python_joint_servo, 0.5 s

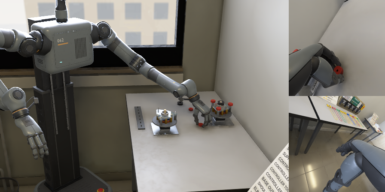R joints -10 116 -38 124 6 -15 102, 443 -405 158, 0 0 -100, 100 0 0, 96, tips 17 -13 122, 29 106 123, 6 107 125, -18 107 121. L joints 21 41 -18 64 34 -43 19, 642 470 18, 0 0 -100, -98 -20 0, 21, tips 17 -26 124, 25 -64 125, 6 -64 125, -13 -40 61. Torso joints 740. Base. Camera 1541 -894 883, -64 65 -40, 71 71 1
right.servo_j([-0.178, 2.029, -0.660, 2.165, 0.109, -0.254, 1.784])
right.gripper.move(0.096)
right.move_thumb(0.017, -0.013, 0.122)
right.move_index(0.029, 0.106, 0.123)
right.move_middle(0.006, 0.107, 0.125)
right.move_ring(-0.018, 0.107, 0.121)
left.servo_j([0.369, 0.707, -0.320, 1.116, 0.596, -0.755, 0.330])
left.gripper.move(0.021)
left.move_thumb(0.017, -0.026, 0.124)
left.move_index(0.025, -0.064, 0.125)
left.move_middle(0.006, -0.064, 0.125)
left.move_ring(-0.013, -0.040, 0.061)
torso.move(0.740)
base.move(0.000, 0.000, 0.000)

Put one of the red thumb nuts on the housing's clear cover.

right.servo_j([-0.174, 2.031, -0.666, 2.164, 0.101, -0.251, 1.793])
right.move_index(0.029, 0.106, 0.124)
left.servo_j([0.284, 0.742, -0.253, 1.374, 0.473, -0.942, 0.530])
left.gripper.move(0.006)
left.move_thumb(0.018, -0.033, 0.122)
left.move_index(0.025, -0.061, 0.124)
left.move_middle(0.006, -0.061, 0.124)
